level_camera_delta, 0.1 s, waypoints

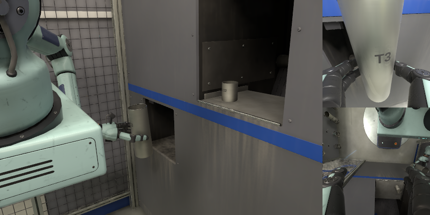R 58 -197 425, 0 100 0, -51 0 86, 152, tips 0 -92 177, 15 90 178, -15 90 178. L -113 411 1027, 91 24 33, 34 0 -94, 76, tips 0 50 176, 15 -48 178, -15 -49 178. Camera 559, -1 28 96, 100 5 0

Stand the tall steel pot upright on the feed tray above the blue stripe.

R500500499500500500500t500500500i500500500m500500500 L539453446500519500486t500476496i500520497m500521497
